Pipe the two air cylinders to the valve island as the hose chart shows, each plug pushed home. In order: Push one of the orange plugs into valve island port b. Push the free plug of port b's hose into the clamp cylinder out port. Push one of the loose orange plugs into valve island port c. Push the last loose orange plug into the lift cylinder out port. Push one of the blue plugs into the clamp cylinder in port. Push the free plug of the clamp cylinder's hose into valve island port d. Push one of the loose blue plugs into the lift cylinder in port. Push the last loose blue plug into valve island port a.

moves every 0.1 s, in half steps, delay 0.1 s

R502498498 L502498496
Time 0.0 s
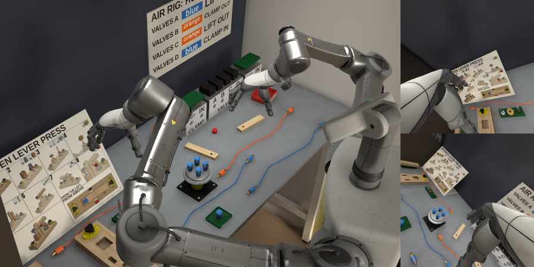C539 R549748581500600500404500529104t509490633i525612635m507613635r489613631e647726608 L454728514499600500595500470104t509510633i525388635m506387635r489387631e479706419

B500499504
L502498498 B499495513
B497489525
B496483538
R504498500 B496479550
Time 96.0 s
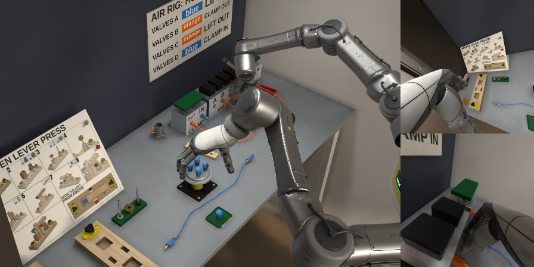C539 R551805689473595515563505577000t518541623i519562624m507549568r489546560e623715645 L512728495500600499600500506104t509510633i525388635m506387635r489387631e570706416

Rt503528485
Rt503528485
Rt503527486i505476485
Rt501514494i502488494
R504498496t500499500i500499500
Ri500501500
Rt500499500i500501500
Rt500499500i500501500
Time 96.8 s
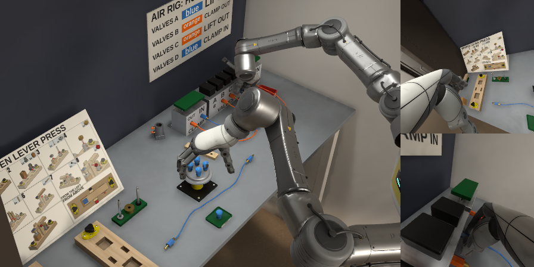C539 R551805688473595515563505577001t518539623i519563624m507549568r489546560e624715645 L512728495500600499600500506104t509510633i525388635m506387635r489387631e570706416

Rt500498500i500502500
R511490491t499494500i499505500m500500501r500499501
R526476481t498490499i498510499m500499506r500498505
R535452470500502500500t498489499i498511499m500498508r500499507
R538428460500506500500t499489500i499511500m500498508r500500507
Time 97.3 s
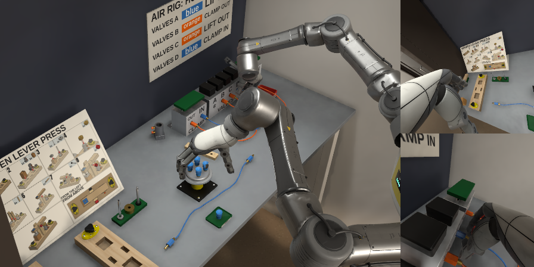C539 R555800685474595515564505577014t516530622i518573623m507548573r489545564e628711646 L512728495500600499600500506104t509510633i525388635m506387635r489387631e570706416

R528434439500518500500t499491500i499509500m500500506r500499506
R511460414500536498500i499504500m500500504r501499504
R497482396500550496500m500500503r501499503
R492494388498554496500m500500502
R494496386498556496500
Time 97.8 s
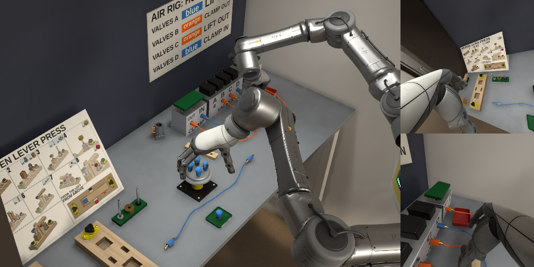C539 R558791662480595523585505552026t515521622i517580623m507547580r490544571e624710645 L512728495500600499600500506104t509510633i525388635m506387635r489387631e570706416

R496496386500556496500
R496494388500556496500e428532470
R494496388500556496500e430520465
R494496388500556496500e434508463
R494496388498556498500e438502462
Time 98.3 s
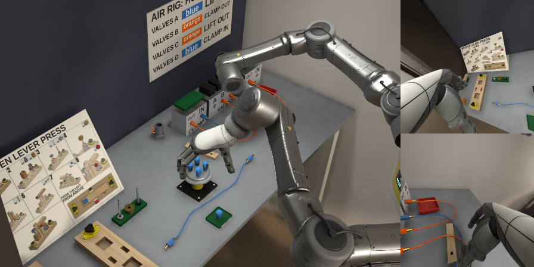C539 R557790633497596529600503503027t515521622i517580623m507547580r490544571e607715638 L512728495500600499600500506104t509510633i525388635m506387635r489387631e570706416

R492494390498556498500e446496464
R492494392498556498500e452506467
R495506396498554498500
R496524404498550498500
R498546424498542498500
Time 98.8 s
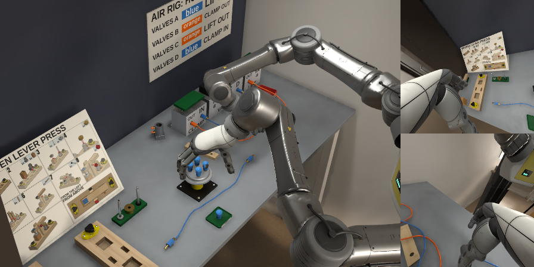C539 R555792605512595527590501456027t515521622i517580623m507547580r490544571e597718631 L512728495500600499600500506104t509510633i525388635m506387635r489387631e570706416

R498566446498530498500
R501568468498518500500
R502556480498512500500
R503534488
R503512494498504502500
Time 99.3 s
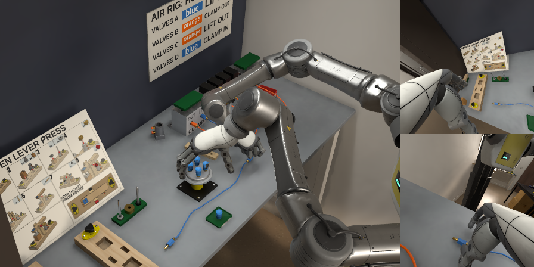C539 R555807597518595524581500441027t515521622i517580623m507547580r490544571e593728628 L512728495500600499600500506104t509510633i525388635m506387635r489387631e570706416

R504500496
hold
hold
R502504500t501504500i501496500
R502514500t501505500i501495500
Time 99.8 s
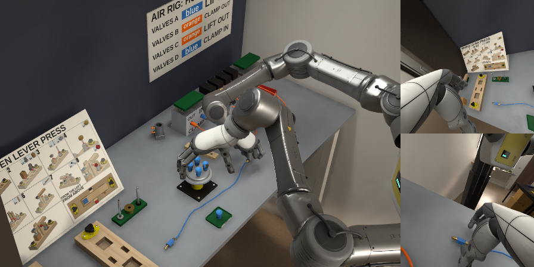C539 R555808596517596523580500441026t515522622i517580623m507547580r490544571e594728628 L512728495500600499600500506104t509510633i525388635m506387635r489387631e570706416

R502522498
R502526498t501504500i500495500
R502526498t501504500i500495500
R502522498t500504500
R504514498t501504500i501495500
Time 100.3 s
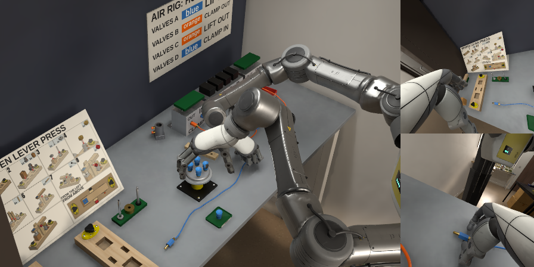C539 R554815596518596523580500441015t516529622i518572623m507547580r490544571e592732627 L512728495500600499600500506104t509510633i525388635m506387635r489387631e570706416

R504506498t501504500i501495500
Rt501505500
Rt501504500i500495500
Rt501504500i500495500
Rt501504500i500495500
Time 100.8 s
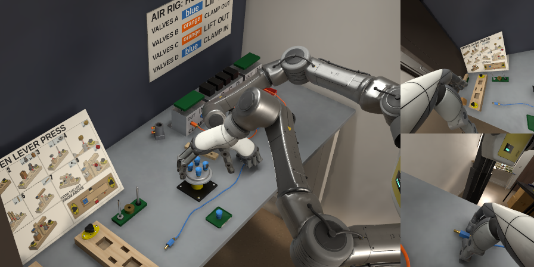C539 R555816596517596523580500441004t517535622i519565624m507547580r490544571e592733627 L512728495500600499600500506104t509510633i525388635m506387635r489387631e570706416

Rt501504500i501495500
Rt500501500i500499500
Rt501509497i502490495m500500498r500500499
Rt502519492i504481488m500500496r500500497
R502484500t503525488i505475484
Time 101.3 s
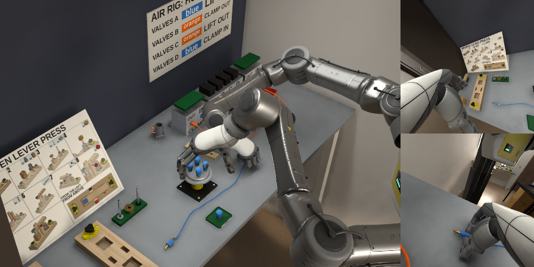C539 R555816596517596523580500441000t518538622i519562623m507547578r490544570e592733627 L512728495500600499600500506104t509510633i525388635m506387635r489387631e570706416

R502462500500498500500t502525488i505477485m500500497r500500497
R507438511500488502500t502525488i505476485m500500497r500500497
R515424531502474502500t503525489m500500497r500500497
R522422554502462502500t503525489m500500497r500500497
R528434573502456500500t503525489m500500497r500500497
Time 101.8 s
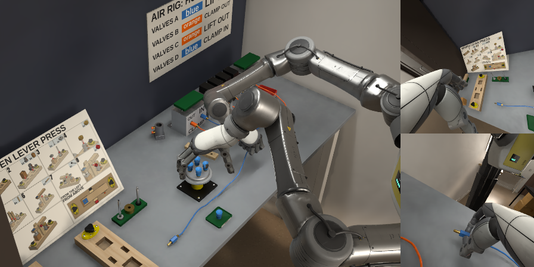C539 R557801603511596526590502455000t518539621i519561623m507547573r490544565e597723631 L512728495500600499600500506104t509510633i525388635m506387635r489387631e570706416

R532454587502456500500t503525489m500500497r500501497
R533476597502458502500t503525489m500500497r499501497
R535490603502460502500t503525489m500501497e543466526
R535496605502462500500t503525489r499501498
R537496605502464500500t503525489m500501498
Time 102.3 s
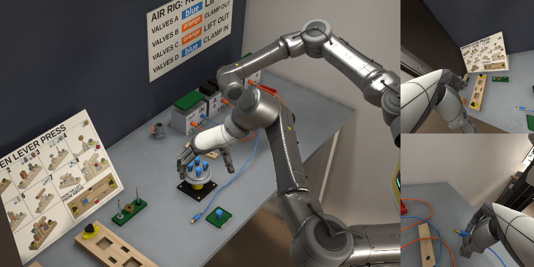C539 R566795632498596529600504496000t518539621i519562623m507548568r489545561e610712639 L512728495500600499600500506104t509510633i525388635m506387635r489387631e570706416

R537498605502464502500t503525489m500501499r500502499
R537498605502462502500t503525489
R537498605502462502500t503524489
R538498607500462502500t503524489
R538498607500462502500t503524489
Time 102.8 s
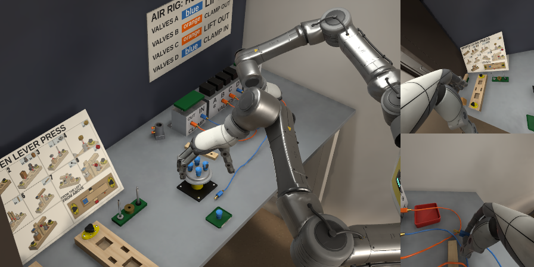C539 R574795658487596526596506526000t518539621i519562623m507549568r489547560e627705645 L512728495500600499600500506104t509510633i525388635m506387635r489387631e570706416

R538498607500462502500t503524489
R538498607502464502500t503524489
R538496607502464502500t503524489
R536496607500462504500t503524489
R533500605500462504500t503524489
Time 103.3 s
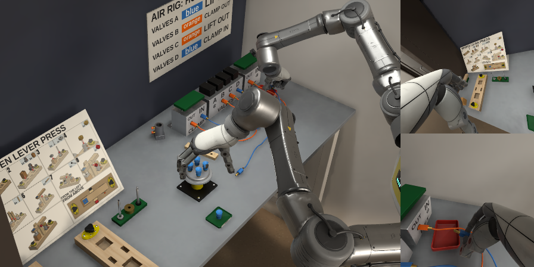C539 R582795686478596519582507557000t518539621i519562623m507549568r489547560e643698647 L512728495500600499600500506104t509510633i525388635m506387635r489387631e570706416

R533504603500462502500t503524489i505477485
R519514586500468502500t503524489
R501530566502476502500t503524489
R487540544502484502500t503524489
R483538526502490502500t503525489i505476485
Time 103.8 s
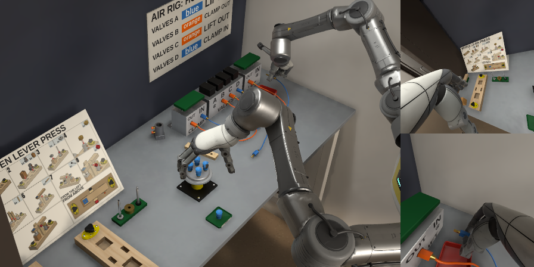C539 R584802706473595512565509576000t518539621i519562623m507549568r489547560e644700648 L512728495500600499600500506104t509510633i525388635m506387635r489387631e570706416

R489524513502494502500t503525489
Rt503525489
R502498500t503524489
Rt503524489
Rt503524489
